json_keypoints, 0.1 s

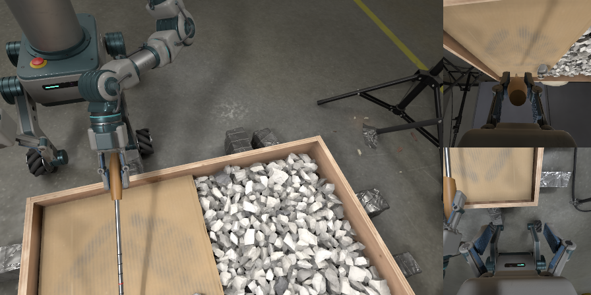R 522 -27 482, 0 0 -100, 0 -100 0, 96. L 565 136 398, 65 -8 -75, 13 99 0, 28. Camera 884 248 981, -50 22 -83, 29 95 8
{"right": {"points": [522.2, -26.8, 601.5, 522.0, 31.0, 481.4, 521.9, -85.0, 481.6]}, "left": {"points": [487.0, 146.3, 488.5, 568.6, 160.1, 398.3, 562.4, 112.3, 398.3]}}

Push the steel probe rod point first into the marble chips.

{"right": {"points": [521.9, -26.9, 601.4, 521.8, 30.9, 481.4, 521.8, -85.1, 481.5]}, "left": {"points": [498.8, 173.2, 523.4, 570.9, 166.3, 427.3, 566.2, 146.9, 427.2]}}
